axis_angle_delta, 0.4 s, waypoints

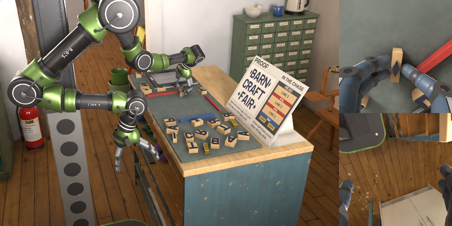R 108 -225 96, 27 -3 -96, 96 -11 27, 126, tips 0 -75 146, 12 74 147, -12 74 147. L 522 435 33, 0 0 -100, -65 76 0, 15, tips 0 17 145, 12 -16 147, -12 -16 147. Base. Camera -111 -1318 876, 27 84 -47, 95 -30 -1

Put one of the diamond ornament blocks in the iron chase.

right position: 0.0 0.0 0.0; rotation: -0.70 -0.71 0.00 0.1; index: 0.0 0.0 0.0; middle: 0.0 0.0 0.0
left position: 0.0 0.0 0.0; gripper: 0.0; thumb: 0.0 -0.6 -0.2; index: 0.0 0.5 -0.1; middle: 0.0 0.5 -0.1
base: 0.0 0.0 0.0
